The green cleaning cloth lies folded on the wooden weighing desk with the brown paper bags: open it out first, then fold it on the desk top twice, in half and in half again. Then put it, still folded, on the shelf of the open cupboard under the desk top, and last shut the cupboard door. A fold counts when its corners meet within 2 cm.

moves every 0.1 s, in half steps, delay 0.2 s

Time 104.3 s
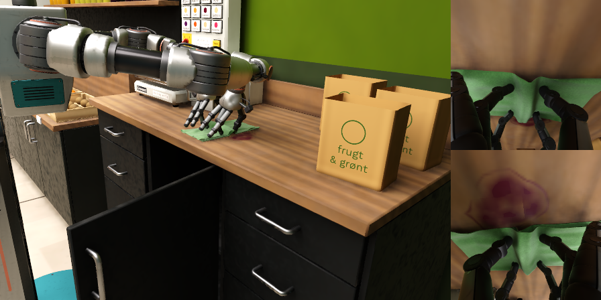C520 R505596556486598517422500437044t500468645i523600632m500530646r477602629e490534466 L490595574514597482578500563041t500531645i523399630m500473647r477397629e413528628

Rt500505500m500495500 Lt500495500m500505500
Rt500505500m500495500 Lt500495500m500505500
Rt500505500m500495500 Lt500495500m500505500
Rt500505500m500495500 Lt500495500m500505500
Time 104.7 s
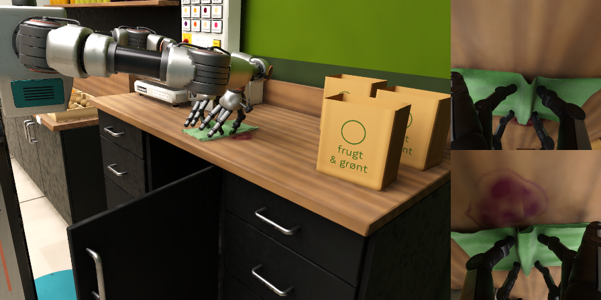C520 R505595555486598517422500437037t500472645i523600632m500527647r477602629e490534466 L490595574514597482578500563031t500527645i523399630m500478646r477397629e413528628

Rt500505500m500495500 Lt500495500m500505500
R500508498t500506500m500496500 Lt500495500m500505500
Rm500496500 Lt500495500m500505500
Rt500506499m500496500 Lt500495500m500505500
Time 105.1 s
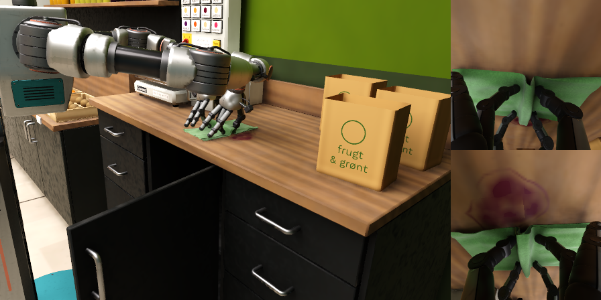C520 R505595556486598517422500437029t500475645i523600632m500522646r477602629e490534466 L491595574514597482578500563022t500523645i523399630m500483646r477397629e413528628

Rt500506499m500496500 Lt500495500m500505500
Rm500496500 Lt500495500m500505500
Rt500505500m500496500 Lt500495500m500505500
Rt500505500m500496500 Lt500495500m500505500
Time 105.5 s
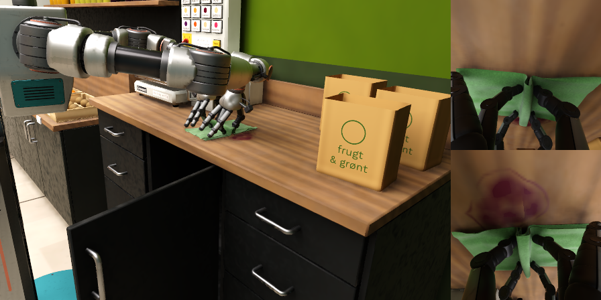C520 R505595556486598518422501437021t500479645i523600632m500518646r477602629e490534466 L491595574514597482578500563013t500519645i523399630m500488646r477397629e413528628

Rm500496500 Lt500495500m500505500
Rt500505500m500496501 Lt500495500m500505500
Rt500505500m500496501 Lt500495500m500505500
Rt500505500m500496500 Lt500495500m500505500
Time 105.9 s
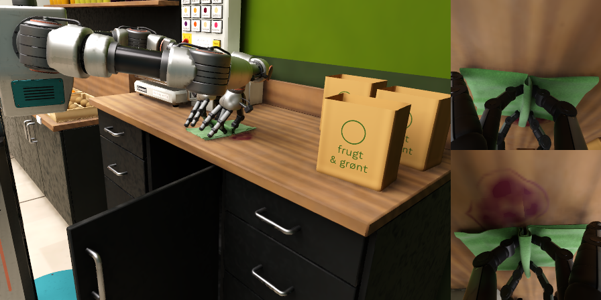C520 R505595556486598518422501437014t500482645i523600632m500514646r477602629e490534466 L491595574514597482578500563003t500515645i523399630m500494647r477397629e413528628

Rt500505500m500495500 Lt500494500m500505500
Rt500505500m500495500 Lt500496498i500499499m500505497r500501501
R502508500500500502500t500505500m500495500 Lt500490496i500501501m500513494r500504504
Rt500506500m500495500 Lt500486494i500504504m500520490r500506505
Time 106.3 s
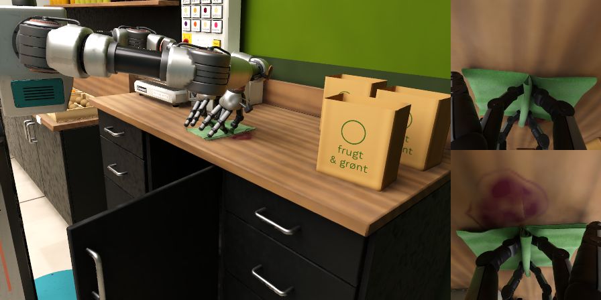C520 R505595555486598517422500437005t500486645i523600632m500509647r477602629e490534466 L491595574514597482578500563001t500514646i523399630m500495648r477397629e413528628

Rt500506500m500495500 Lt500485493i500507506m500521489r500506505
Rt500506499m500494499 Li500508506r500506505
Rt500503499m500497499 Lr500506505
Rt500508496i500502498m500490495r500499501 Li500506504r500506505
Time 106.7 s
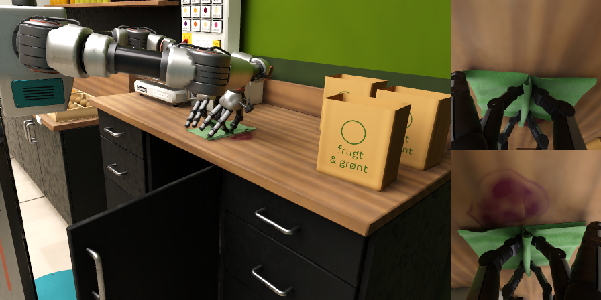C520 R505595556486597518422501437001t500488646i523600632m500507648r477602629e490534465 L491595574514597482578500563000t500514646i523403635m500496647r477403634e413528628

Rt500513494i500498501m500483491r500497503 Li500506504r500506505
Rt500516493i500495504m500479489r500494505 Li500507504
Ri500494505r500494505 Li500506504r500503502
Ri500495504r500494505
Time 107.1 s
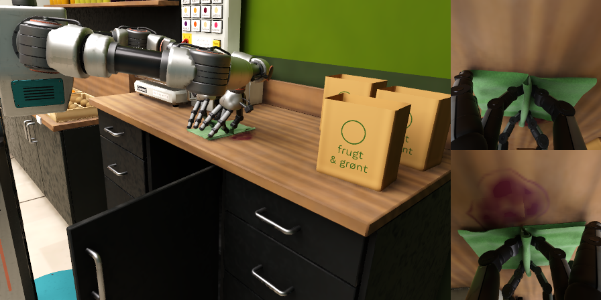C520 R505595556486597518422501437000t500488646i523597634m500506647r477601630e490534465 L491595574514597482578500563000t500514646i523411640m500496647r477409639e413528628

Ri500497502r500494505 Li500504502
Ri500497502r500493505 Li500501500
Rr500493504
Ri500498501r500493504 Li500502501
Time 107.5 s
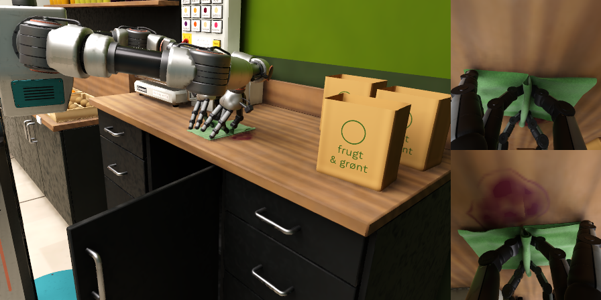C520 R505595556486597518422501437000t500488646i523591639m500506647r477594636e490534465 L491595574514597482578500563000t500514646i523417643m500496647r477413641e413528628

Ri500497502r500493504 Li500504502
Rr500493504
Ri500497502r500493504
R500508498496500503500i500499501r500493503
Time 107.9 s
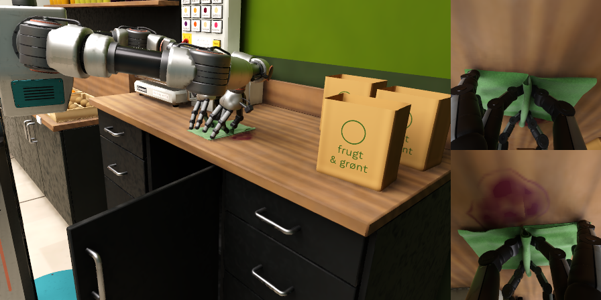C520 R505595556486597518422501437000t500488646i523588640m500506647r477586641e490534465 L491595574514597482578500563000t500514646i523418644m500496647r477413641e413528628

hold
Li500502501
Ri500502499 L500506500498500502500
hold
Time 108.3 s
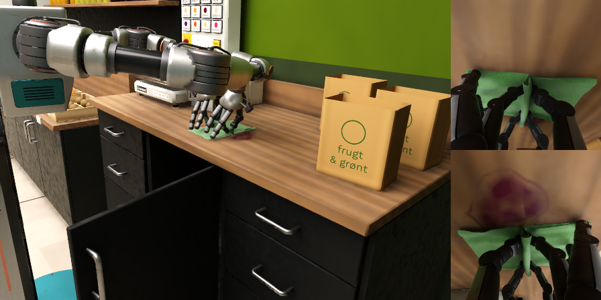C520 R505595556486597517422500437000t500488646i523587641m500506647r477578645e490534466 L491595574514597482578500563000t500514646i523419644m500496647r477413641e413528628

Li500502501
hold
R500508498498500502500 L502506500500502502500
hold
Lt500485494
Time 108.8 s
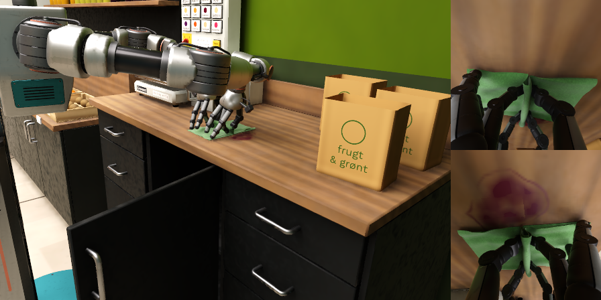C520 R505595556486597517422500437000t500488646i523588641m500506647r477578645e490534466 L491595574513597481578501562000t500514646i523420645m500496647r477413641e413528628

L500506500
hold
R500506498498500502500 L500506500498500502500
hold
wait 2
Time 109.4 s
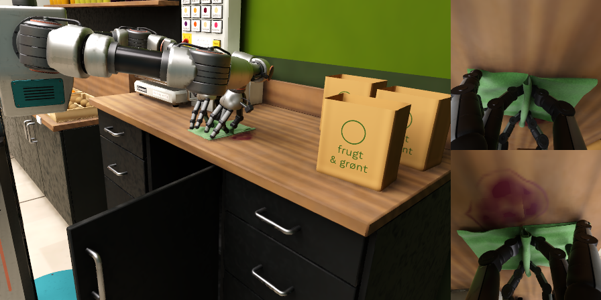C520 R505595555485597517422499437000t500488646i523588641m500506647r477578645e490534466 L491595574512597481578502562000t500514646i523421645m500496647r477413641e413528628

R500490500498500502500 L500490500
R500472498497500505500 L500470498498502502500
R500450498497500505500t500514494m500482491 L500448498497502505500t500486494i500501500m500518491
R496434499497500505500t500510496m500487495r500499501 L495432497497502505500t500490496m500513494
R491426495495500505500t500509497i500502499m500489496r500501500 L491424493497504505500t500491497i500500499m500511495
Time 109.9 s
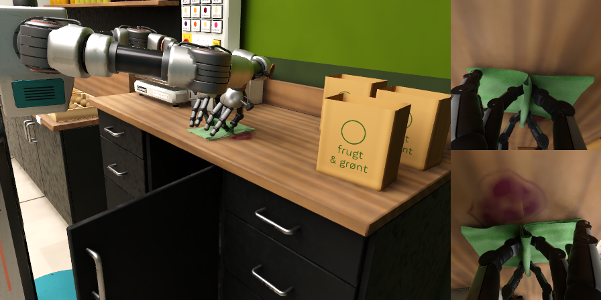C520 R505592555483597516422497437000t500488646i523588641m500506647r477578645e491533466 L491592574512597480579503561000t500514646i523421645m500496647r477413641e413527628

R488424490493498507500r500503499e503456508 L486424490495504507500i500498499r500497498
R482426487493496509500t500510496m500487494r500502499 L483426484493502509500t500490496m500513494
R477430481493496509500t500511495m500485493r500501500 L477432479493500509500t500488496i500499500m500515493
R468444475493496509500t500512495m500483492r500499500 L467444473493500509500t500487495i500501500m500517492r500499499
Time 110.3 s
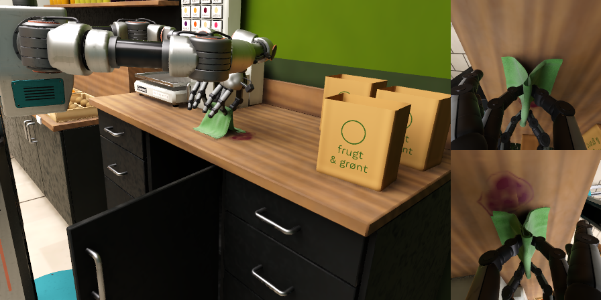C520 R503576554479597512423491437000t500488646i523589640m500506648r477578645e491525467 L489576572507597477580508559001t500514646i523422645m500496647r477413641e413519628

R461458468493496509500t500513494m500482491 L458458466493500509500t500486495i500502501m500518491
R453476459493496507500t500515494i500499500m500480490r500498501 L449478457493500509500t500485494m500520490
R444488452493494507500t500515493m500479489 L444490452493500507500m500521489
R441496448493494509500i500498501 L440496451493500507500t500485493
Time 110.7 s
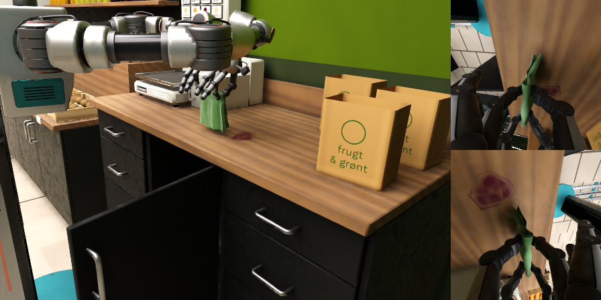C520 R496563548473596507425484436000t500489646i523589640m500506648r477578645e491519464 L481563566501596472579516559001t500514646i523421645m500495647r477414642e412514629

R439500449493494509500i500495503 L438500449493500509500
R439502449493496509500i500494503 L439504449495500509500
R442506450493496509500 L442506450495502507500
R448508453495498507500 L446506454495502507500
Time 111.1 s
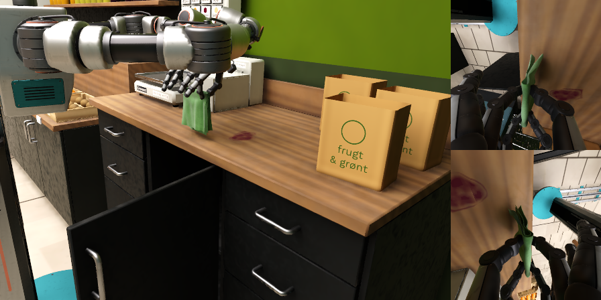C520 R483562537468595501429477433000t500489646i523587641m500506648r477578645e491520455 L468562555496595468578523558000t500513646i523422645m500495647r477416643e411514631

R455508460495498505500i500496502 L453506461495500505500
R463506469497498505500i500496502 L463506469497502505500t500487495m500519491
R470504476 L472504478t500488495m500517492
R484504486498500502500t500513494m500482491 L486502488498500502500t500492497m500512495
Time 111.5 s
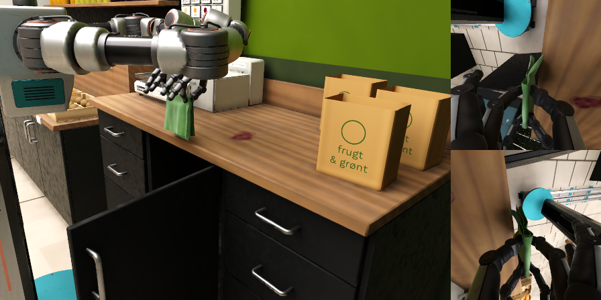C520 R471563527464593497431472433000t500489646i523582643m500506648r477578645e489521446 L456563544492593465577528557000t500513646i523422645m500495648r477416643e411516631

R495502497498500502500t500510496i500498500m500487494 L495502495i500498499r500495497
Rt500508497i500500499m500489495r500501499 Li500497499r500494496
Ri500502499r500503499 Li500497498
Ri500504498r500503498 Lr500496497
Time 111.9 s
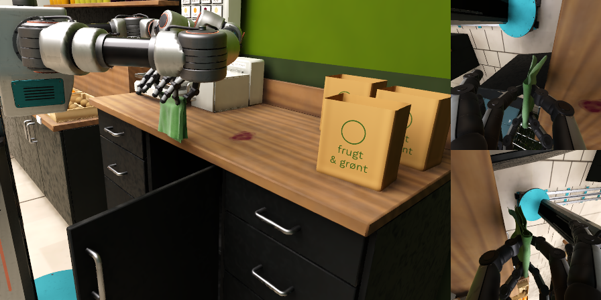C520 R467563523463593496432470433000t500489646i523578645m500507648r477578645e489522443 L452563541490593464577530556001t500513646i523422645m500495648r477415643e411517631

Ri500504499r500503498 Li500498499
Rr500502499 Lr500496497
hold
R498514498 L498514498
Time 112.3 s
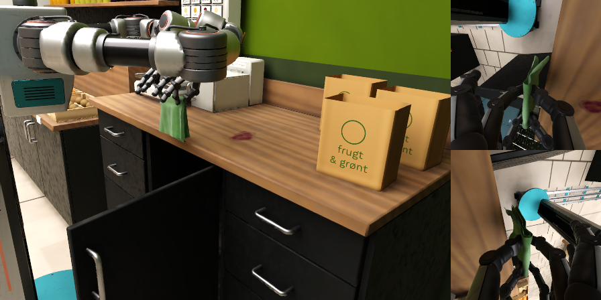C520 R467563523462593496432470433000t500489646i523580644m500507648r477580644e489522444 L452564541490593464577530556001t500513646i523419643m500495648r477413641e411517631

R493534495 L495534495
R498548498500500502500e499512496 L500546498498500500500
R509552505498500502500i500500499e501514506 L507552507498502502500e500528502
R527542520497498505500 L524544523497502505500e498526502
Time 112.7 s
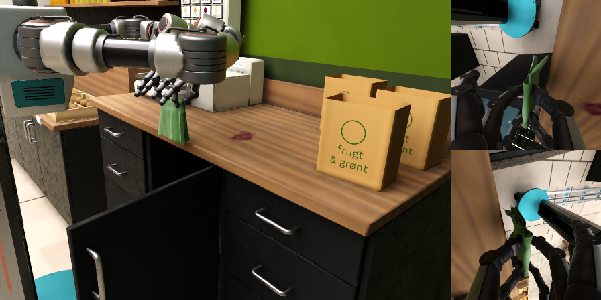C520 R466567523462593496432470433000t500489646i523582644m500507648r477582643e489524443 L451567541490593464577530556001t500513646i523418643m500495648r477413642e411519631

R542534536495498507500 L542532536493502507500e495528505
R549530545493498507500t500509496m500487494 L551530545493502507500
R552526547495498505500t500510495i500499501m500485493r500498501 L554528546495502507500
R551526545495498505500t500512495i500497502m500484492r500497501 L551528545497502505500t500490496i500502501m500514493r500496497
